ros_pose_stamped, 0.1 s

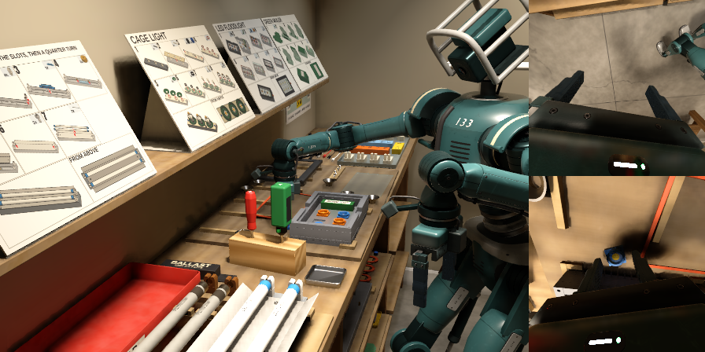R 516 -233 44, 1 0 -100, -13 -99 0, 52. L 405 517 183, -1 0 -100, -75 -66 0, 110. Base. Camera 854 1396 675, -16 -94 -29, -98 18 -2
right_pose: {position: {x: 0.5160, y: -0.2331, z: 0.0444}, orientation: {x: 0.998, y: -0.066, z: 0.005, w: 0.000}}
right_gripper: {position: 0.0520}
left_pose: {position: {x: 0.4055, y: 0.5170, z: 0.1828}, orientation: {x: 0.911, y: -0.412, z: -0.003, w: 0.000}}
left_gripper: {position: 0.1100}
base: {forward: 0.0000, left: 0.0000, turn_left: 0.000}

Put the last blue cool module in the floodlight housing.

right_pose: {position: {x: 0.5157, y: -0.2312, z: 0.0346}, orientation: {x: 0.998, y: -0.063, z: 0.001, w: 0.001}}
left_pose: {position: {x: 0.4056, y: 0.5170, z: 0.1827}, orientation: {x: 0.911, y: -0.412, z: -0.003, w: 0.000}}
base: {forward: -0.0001, left: 0.0000, turn_left: 0.000}
